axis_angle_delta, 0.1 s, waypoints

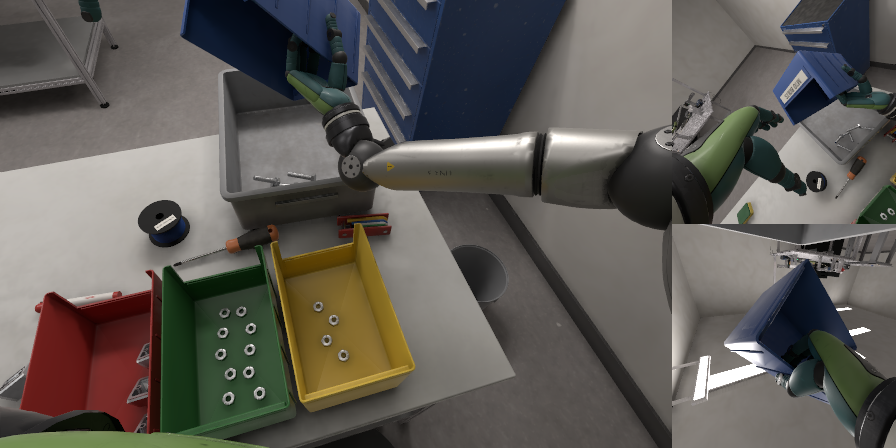R 643 158 332, 64 4 77, 30 91 -29, 0, tips 13 38 123, 21 51 124, 4 51 123, -14 51 122, -28 48 108. L 455 320 444, 0 0 -100, -99 -15 0, 96, tips 15 12 123, 21 -106 124, 4 -106 125, -13 -107 122, -28 -104 102. Camera 120 17 590, 55 13 -82, 23 -97 0

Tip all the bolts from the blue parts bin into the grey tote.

right position: 0.0 0.0 0.1; rotation: 0.74 -0.66 -0.13 0.5; thumb: 0.0 2.9 -1.4; index: 0.0 -0.9 -0.4; middle: 0.1 -0.9 -0.4; ring: 0.2 -0.9 -0.5; little: 0.1 -0.2 -0.1
left position: 0.0 0.0 0.0
